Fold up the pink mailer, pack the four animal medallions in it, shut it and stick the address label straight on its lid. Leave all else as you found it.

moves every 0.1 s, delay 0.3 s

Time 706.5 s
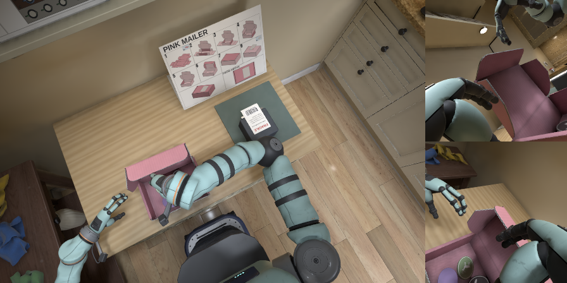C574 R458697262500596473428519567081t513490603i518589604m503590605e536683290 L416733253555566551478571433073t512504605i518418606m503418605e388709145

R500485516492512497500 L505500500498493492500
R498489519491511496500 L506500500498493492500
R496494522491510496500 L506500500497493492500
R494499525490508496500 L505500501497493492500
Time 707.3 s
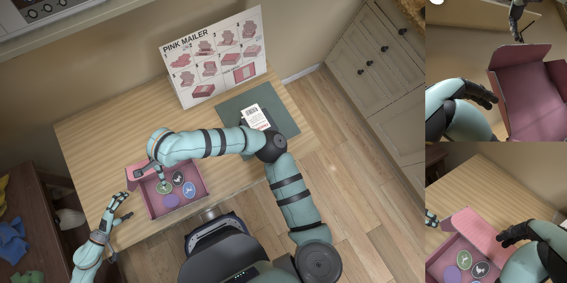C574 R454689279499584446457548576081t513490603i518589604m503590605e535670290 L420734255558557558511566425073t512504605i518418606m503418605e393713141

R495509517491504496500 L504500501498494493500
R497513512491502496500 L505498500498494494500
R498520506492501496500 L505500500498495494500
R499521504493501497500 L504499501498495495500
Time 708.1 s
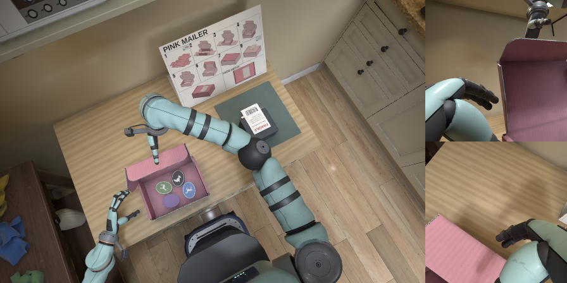C574 R449700292501566425472572563081t513490603i518589604m503590605e525673286 L423735256558550564536555425073t512504605i518418606m503418605e396717139

R502502499501500500500
hold
hold
hold
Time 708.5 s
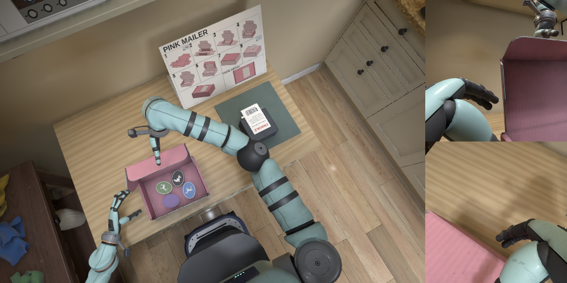C574 R449707293501564423472574561081t513490603i518589604m503590605e524678285 L423736257558548566541552425073t512504605i518418606m503418605e397719139

hold
hold
hold
hold
L501498499
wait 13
L503499501
L505499502
L507500501
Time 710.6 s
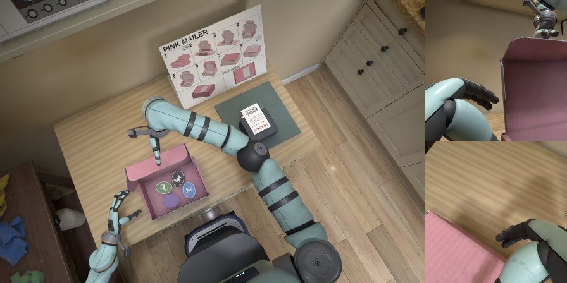C574 R449707293501564423472574561081t513490603i518589604m503590605e524678285 L423736256558548566541552426073t512504605i518418606m503418605e397719139

L508501501
L508501502
L508501503
L507501502
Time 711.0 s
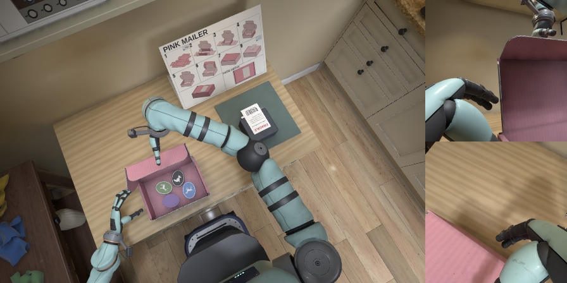C574 R449707293501564423472574561081t513490603i518589604m503590605e524678285 L425736257558548566541552426073t512504605i518418606m503418605e397719140

L506502501
L506502501
L505501501i500500499
L503500501
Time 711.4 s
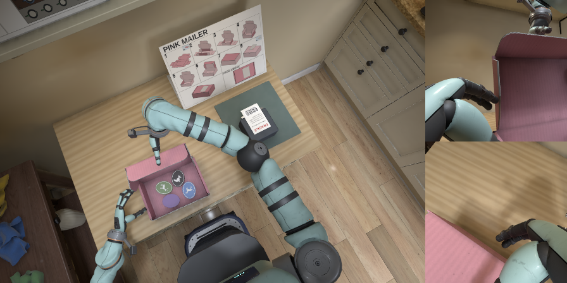C574 R449707293501564423472574561081t513490603i518589604m503590605e524678285 L428737258557548566541552426073t512504605i518418606m503418605e398721141

hold
hold
hold
hold
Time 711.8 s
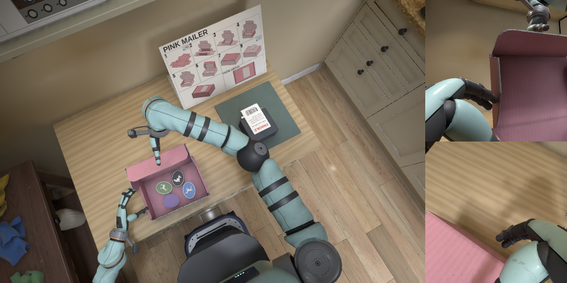C574 R449707293501564423472574561081t513490603i518589604m503590605e524678285 L429738259557548566541552426073t512504605i518418605m503418605e399722142

hold
L502498499
Li500500501
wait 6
L502500500
L502501500
L502501499
L501501499
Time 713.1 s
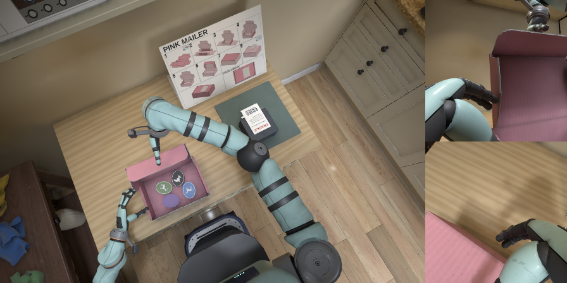C574 R449707293501564423472574561081t513490603i518589604m503590605e524678285 L429738259557548566541552426073t512504605i518418606m503418605e399722141

L501502500t500493501i500505501m500503500
Lt499485501i500510501m500506500
Lt499481501i500512501m500507500
L502500499t499488500i500508500m500504500
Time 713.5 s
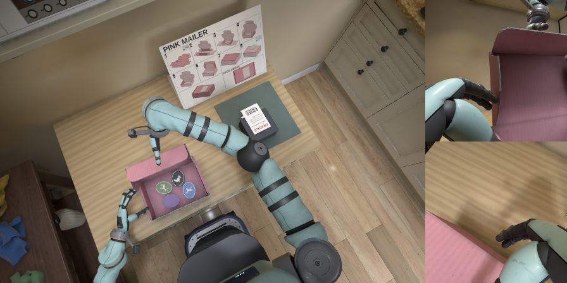C574 R449707293501564423472574561081t513490603i518589604m503590605e524678285 L429739259558548566541552426073t514503605i518417606m503418605e399723141

L502500499t499513498i500492499m500495500
L501500499
hold
Lt499510498m500496499
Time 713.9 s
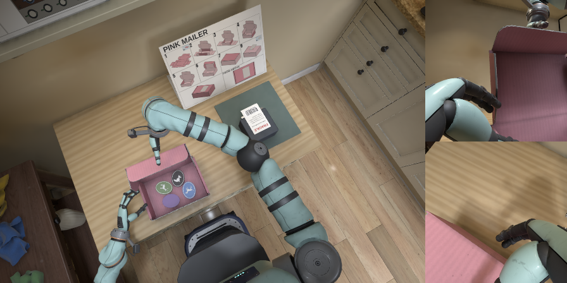C574 R449707293501564423472574561081t513490603i518589604m503590605e524678285 L429740259557548566541552426047t513486606i517429607m503424605e400724141

Lt497509499
Lt496510499m500496500
L501500500t495510498m501496500
L501501500t494510497
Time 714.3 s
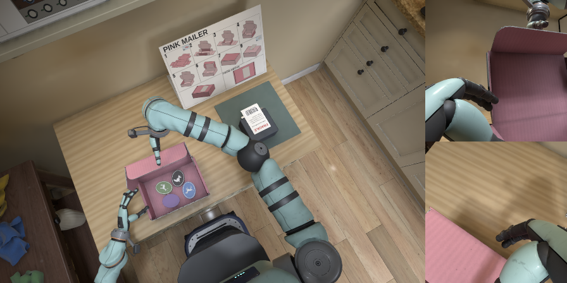C574 R449707293501564423472574561081t513490603i518589604m503590605e524678285 L429740259558548566541552426066t515498605i518418606m503420605e400724141

Lt493510497
Lt492510497m500497500
L501502499t491511497
Lt490511496
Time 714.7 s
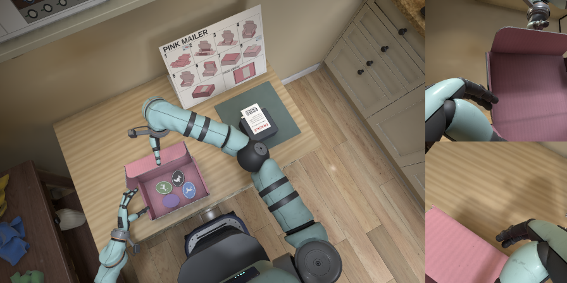C574 R449707292501564423472574561081t513490603i518589604m503590605e524678285 L429740259558548566542552426069t517500605i518418606m504418605e400724141

Lt489512496m500497500
L501501500t488513496
Lt487514496
Lt487514495
Lt486514495
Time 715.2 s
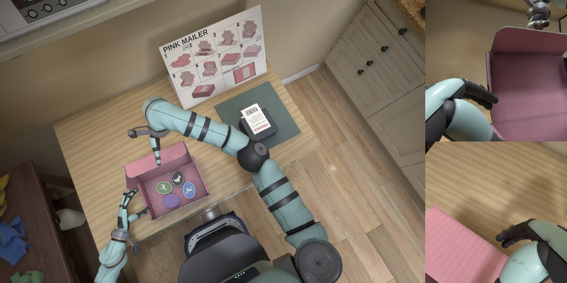C574 R450707293501564423472574561081t513490603i518589604m503590605e524678285 L429740259558548566542552425070t517500605i518418606m504417605e400724141

L501501499t486514494
Lt485514494
hold
Lt485515493m500497500
L500501499t484515493
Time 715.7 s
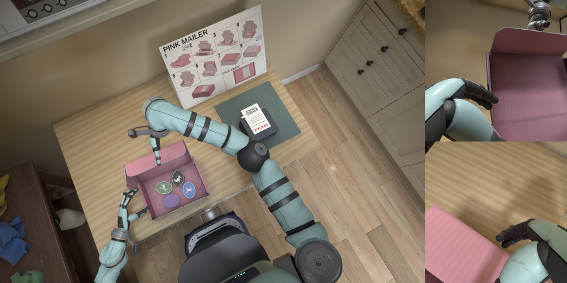C574 R450707293501564423472574561081t513490603i518589604m503590605e524678285 L429740259558548566542552425071t516502605i517418606m504418605e400724142

hold
Lt484515493
L500501498
Lt484514493
Lt484512493
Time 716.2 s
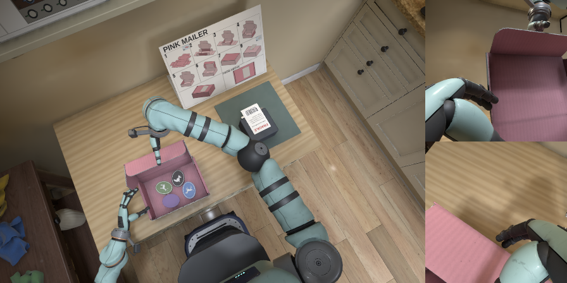C574 R450707293501564423472574561081t513490603i518589604m503590605e524678285 L430740259558548566542551425072t514502605i518418606m503418606e400724142

Lt485511493m501497499
L499501498t483510493
L499501499t487511494
Lt493508496
L501500500
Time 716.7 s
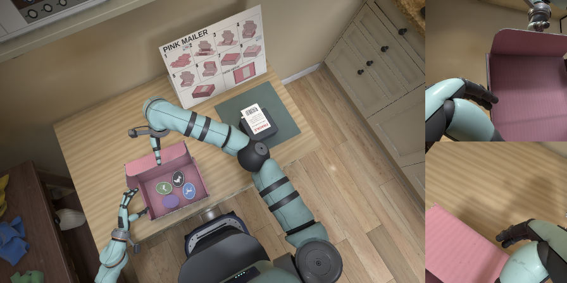C574 R450707293501564423472574561081t513490603i518589604m503590605e524678285 L430740259558548566542551425073t511504604i517418606m503418605e400724141

Lt501503499
L502500499t503502499m500500501
L501501499t505501500m500501501
Lt505500500
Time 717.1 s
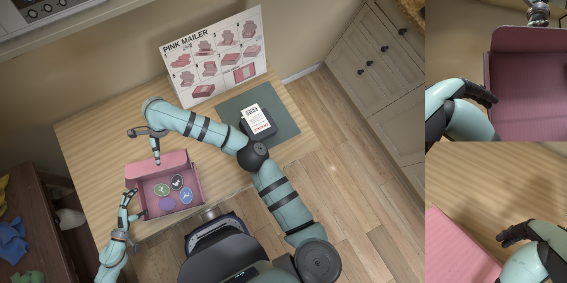C574 R449707293501564423472574561081t513490603i518589604m503590605e524678285 L429741259557548566542552426080t503512600i517418606m504416605e400724141

L501500500t505500500
L502501500t502497502m500501500
Lt504493504
L502500499t504492504
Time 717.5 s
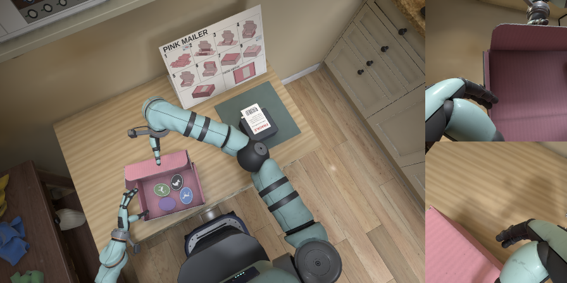C574 R449707293501564423472574561081t513490603i518589604m503590605e524678285 L429741259557548566541552426080t508513600i517418606m504417605e401724141

L501501499t501493503
hold
L501500500t499498501
L501501500
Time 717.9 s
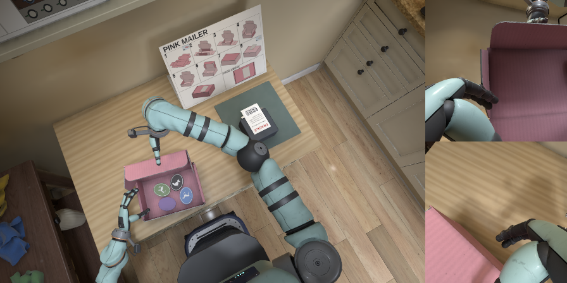C574 R449707293501564423472574561081t513490603i518589604m503590605e524678285 L429742259557548566541552426076t513506604i517418606m504417605e401725141

L501501500t499499500
L501501500
L501501500t498500499
hold
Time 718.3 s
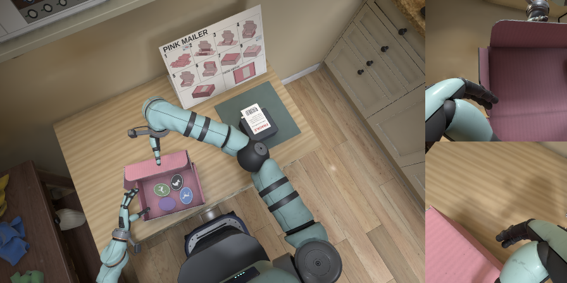C574 R449707293501564423472574561081t513490603i518589604m503590605e524678285 L429743259558548566541552426073t514504605i517418606m504417605e402726141

L501501499
Lt496503499
L500501499t495504499
L500501499
Lt494505499
Lt493506499
Lt493506498
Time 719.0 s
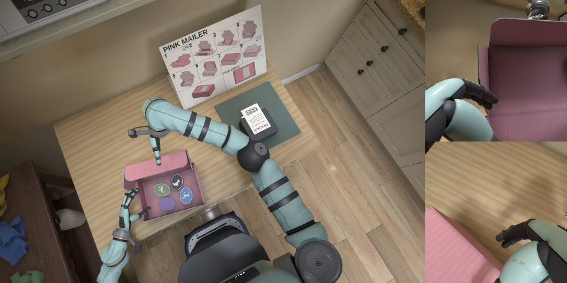C574 R450707293501564423472574561081t513490603i518589604m503590605e524678285 L429744259557549566541552425070t516501605i517418606m504417605e402726141

Lt492505498
hold
L500501499t492505498
Lt491505498
hold
hold
Lt491505498
hold
hold
Lt491503498
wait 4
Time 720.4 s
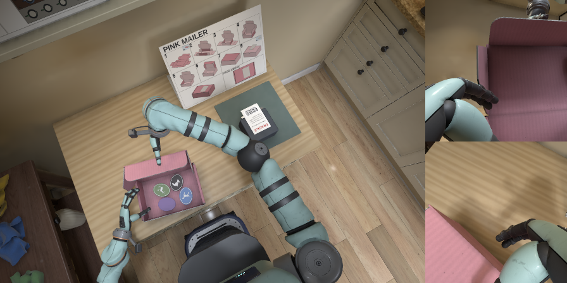C574 R450707293501564423472574561081t513490603i518589604m503590605e524678285 L430744259557549566542552425074t513504605i517418606m504417605e402726141

hold
hold
hold
hold
Lt493503498
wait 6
Lt494504499
Lt495504499
hold
hold
hold
hold
hold
Lt494501499
hold
hold
hold
Lt494502498
hold
Lt494502498
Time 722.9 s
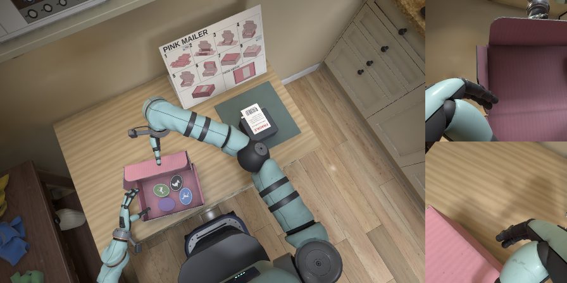C574 R450707293501564423472574561081t513490603i518589604m503590605e524678285 L429744259557549566542552425072t512502604i517418606m504417605e402726141

hold
Lt494504499
hold
Lt494505499
hold
hold
hold
hold
hold
hold
Lt494502499
hold
hold
Lt494501499
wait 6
Lt494502498
hold
hold
hold
hold
Lt494504499
Lt494505499
Lt495504499
hold
hold
R503500500499502499500t499508501i500493501m500497500
R505501500498504499500t499514501i500487501m500491500
R506502500498505499500t500516501i500485501m500488500
R506503501498505499500t500514500i500487500m500488500
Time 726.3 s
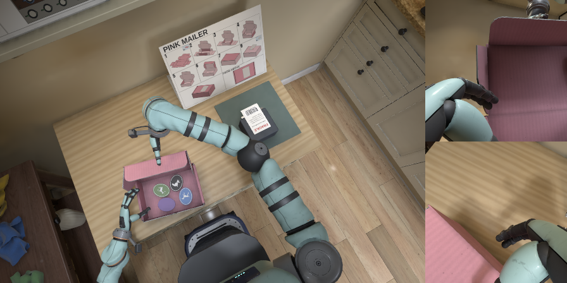C574 R450707293501564423472574561081t513490603i518589604m503590605e524678285 L429744259557549566542552425073t513503604i517418606m504417605e402726141

R507502501498506500500t500513500i500487500m500488500 Lt495503499
R507502501498506500500t500506500i500490500m500488500
R507502501497505499500t500507500i500495500m500488500 Lt496502499
R506501501498504499500t500503500i500499500m500501500
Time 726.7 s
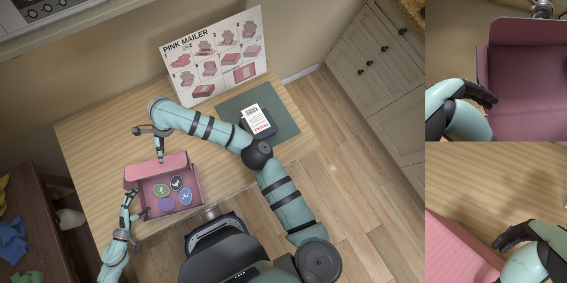C574 R452708293496562421478576561054t513507604i518571605m503577605e527679286 L429744259557549566542552425073t513503604i517418606m504417605e402726141

R504502499501503500500t500509499i500496499m500501499
R502503496503501501500t500501500i500498500m500497500
R501503495504500501500t500504500i500496500m500495500
R501503494505500501500t501510498i500492499m500492499
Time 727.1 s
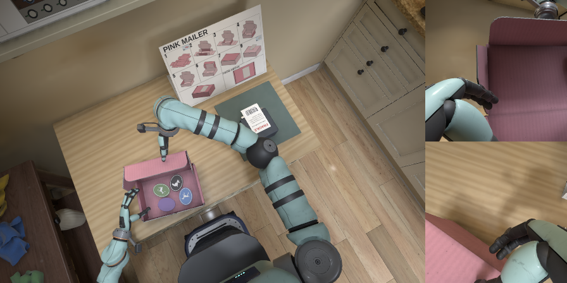C574 R454709294490560420483578560039t513515604i518564605m503568605e531681288 L429744259557549566542552425072t514502604i517418606m504417605e402726141

R501504495505500502500t501518496i499488498m500492499
R502504496505500502500t500498500i500503500m500499500
R502504496506500501500t500494501m500502501
R501505496506500501500t499491502i500509502e503509500
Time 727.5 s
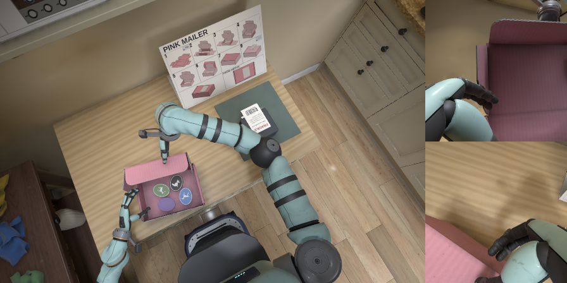C574 R454711292489565424482574565028t513519604i518557604m503562605e534683289 L429744259557549566542552425072t514502604i517418606m504417605e402726141

R500504497505500501500t499495501i500504501
R501503497504500501500
Rt499502500
Rt499504500 Lm500496499
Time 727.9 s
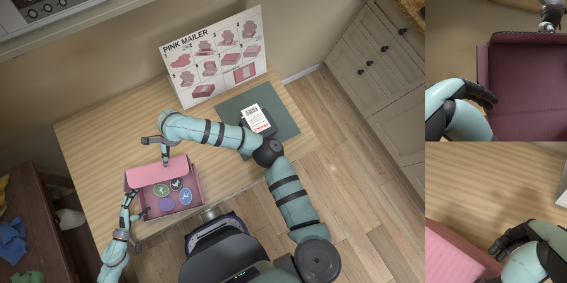C574 R455713291487570430481567571037t513513605i518562605m503562605e536685289 L429744259557549566542552425070t514502604i517418606m504420606e402726141

R500501499t499505500 Lm500495499
Rt499506499
Rt499508499 Lm500494499
Rt499508499
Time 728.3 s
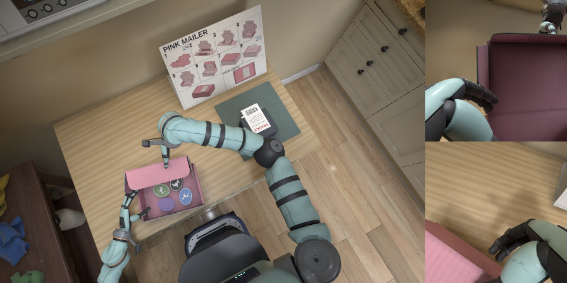C574 R455714291487572432481566573040t513510605i518563606m503562605e537686289 L429744259557549566542552425070t514502604i517418606m503421605e402726141

Rt499508499 Lt495504499m501494500
hold
Rt498507500 Lm501495500
Rt498507500
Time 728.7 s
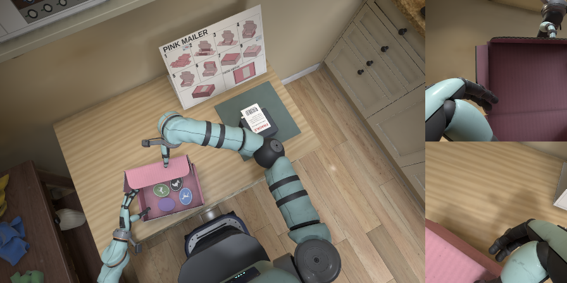C574 R455714291487572432481566573037t513513604i518563606m503562605e537686289 L429744259557549566542552425071t514502604i517418606m503419605e402726141

Lm501496499
hold
hold
hold
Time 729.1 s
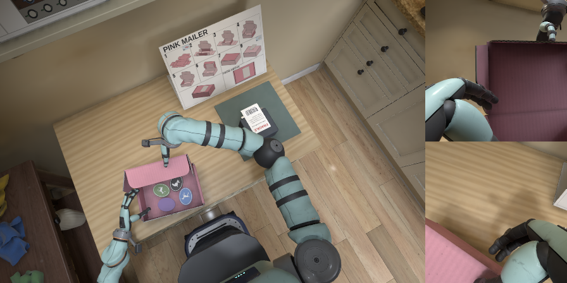C574 R455714291487572432480566573034t513516605i518563606m503562605e537686289 L429744259557549566542552425072t514503605i517418606m503417606e402726141

L499497498
Rt498505499 L499494496m502497500
L499492494t496503499
L498492492m501500500
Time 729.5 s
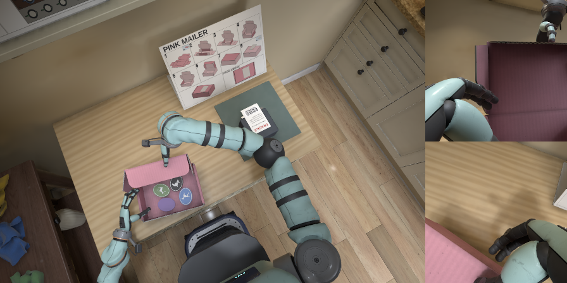C574 R455714291487572432480566573034t513516605i518563606m503562605e537686289 L429744258557549566542552425073t514503605i517418606m503417605e402726141

L497492492500502500500m499503500
L496492492500503500500
L494492493501504500500t500500501
L493493493501505501500t502498501
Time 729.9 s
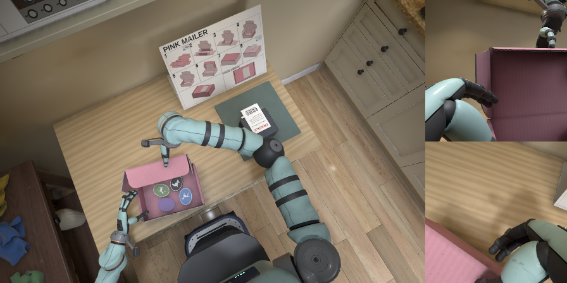C574 R455714290487572432481566573034t512516604i518563606m503562605e537686289 L428741256557549566541552425076t511505604i517418606m505415605e401724139

L492494493500505501500m500501500
L491494494500504501500t501498500
L490496498500504500500t501499500
L489498501500505500500
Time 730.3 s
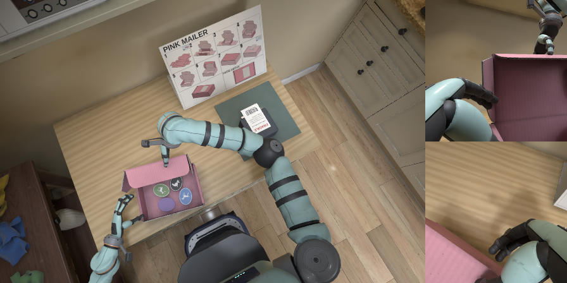C574 R455714290487572432481566573034t512516604i518563606m503562605e537686289 L425739253561549562536553423074t512505605i517418606m504417605e398720137

L489499503501505501500
L489499503501505501500
Rt500506500 L490499504500505501500
L491499505500504501500
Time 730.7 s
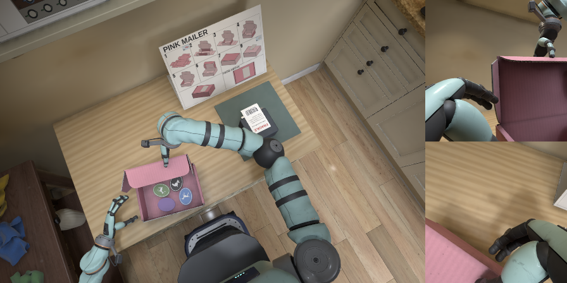C574 R455714290487572432481566573034t512516604i518563606m503562605e537686289 L420738252565549558530553421073t513503605i517418606m504418605e395715137

L495499508500503500500
L500498510500502500500
L503498510
L505498510500501501500
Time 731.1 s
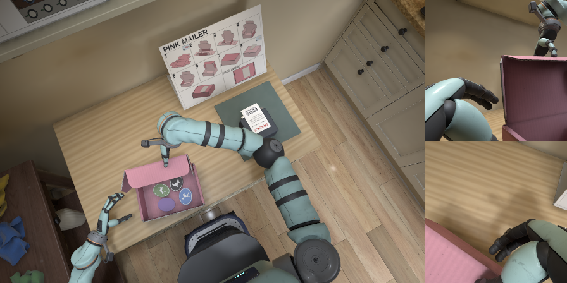C574 R455714290487572432481566573035t512515605i518563606m503562605e537686289 L416738254568549554525554419073t513503605i517418606m504418605e392713141

L507498508
L509498505500500500500
L510498503
Rt500507499 L510499502
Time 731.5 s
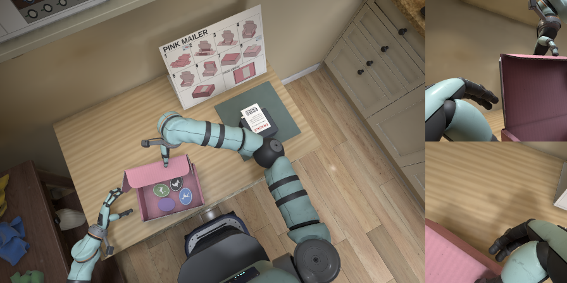C574 R455714290487572432481566573035t512515605i518563606m503562605e537686289 L417738258569549552522554419073t513503605i517418606m504418605e391714146

L510499502
L509499502
L506499502
hold
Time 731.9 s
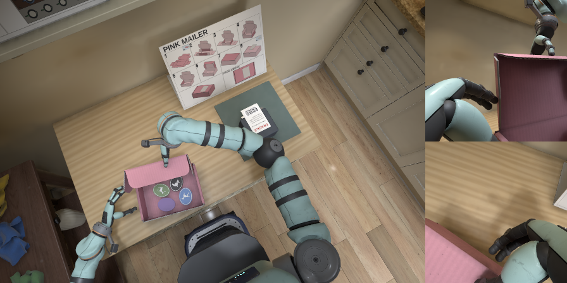C574 R455714290487572432481566573035t512516605i518563606m503562605e537686289 L421738260569549552523554419073t513503605i517418606m504418605e391715148

hold
Li501500499
R501501499
R501501498
R501501496
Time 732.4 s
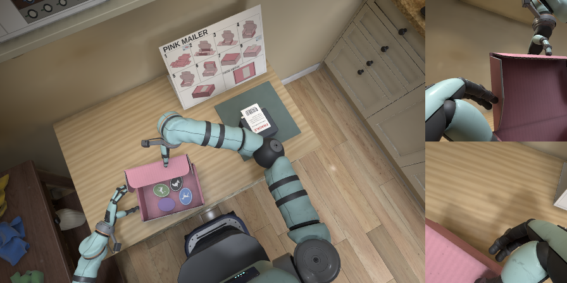C574 R455714290487572432481566573034t512516605i518563606m503562605e537686289 L422738260570549552523554419073t513503605i517418606m504418605e391715148

R502501494
R503501493t501506499
R503501493 Li500500501
R502501493t501505499
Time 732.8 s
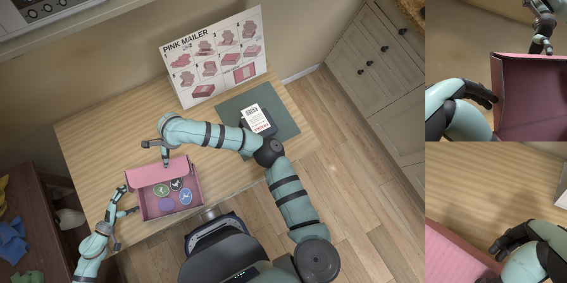C574 R455714290487572432480566573034t512516604i518563606m503562605e537686289 L422738260569549552523554419073t513503605i518418605m504418605e391715148

R502502494
R503502494
R503501494t500503500
R503501494t500503500
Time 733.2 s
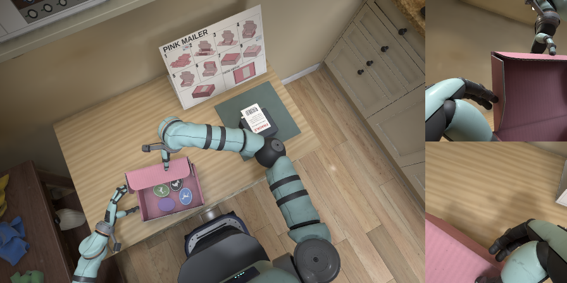C574 R455714287487572432481566573032t513518604i518563606m503562605e538687290 L422738260570549552523554419073t513503605i518418605m504418605e391715148

R503501494t500502500
R503502494
R503502493
R504502493
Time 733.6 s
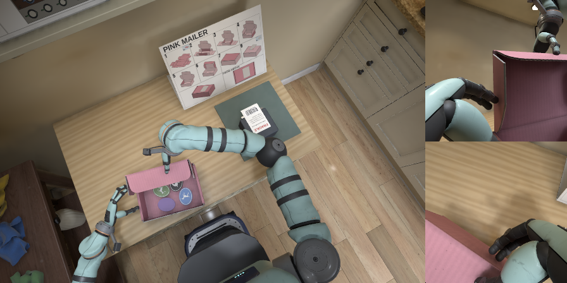C574 R456714285487572432480565573034t513517604i518563606m504563605e539687290 L422738261570549552523554419073t513503605i518418606m504418605e391715148

R504502494
R503502494t499505500
R503502494500500500500
R504502493501500501500t499507499m499499500
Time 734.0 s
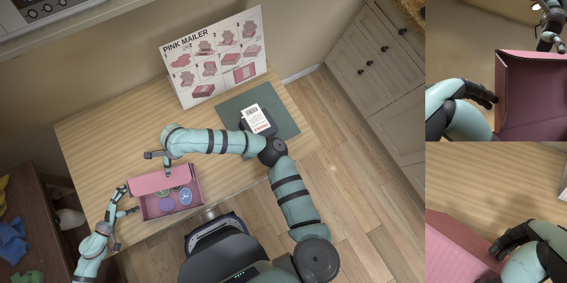C574 R457715282487572432480565573036t513514605i518563606m504564605e540688290 L422738261570549552523554419073t513503605i518418606m504418605e391715148

R504502493502500501500
R503502493503500501500t499509499
R504502493503500501500m499498501
R504502493503500501500t500510499
